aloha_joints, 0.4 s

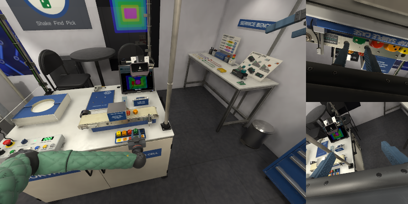R joints 4 74 51 134 -99 90 38, 507 -540 1544, 87 5 -49, -2 -99 -14, 110. L joints 55 29 -106 111 -37 -91 -74, 690 -4 912, 100 0 -7, 0 100 0, 37. Torso joints 830. Base. Camera 145 -22 1602, 77 -15 -62, -19 -98 0
[0.967, 0.506, -1.842, 1.935, -0.649, -1.590, -1.288, 0.33, 0.065, 1.289, 0.896, 2.342, -1.720, 1.568, 0.669, 1.00, 0.830, 0.000, 0.000, 0.000]

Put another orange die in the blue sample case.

[0.974, 0.517, -1.717, 2.090, -0.386, -1.663, -1.351, 0.33, 0.064, 1.287, 0.895, 2.342, -1.722, 1.567, 0.668, 1.00, 0.831, 0.000, 0.000, 0.000]
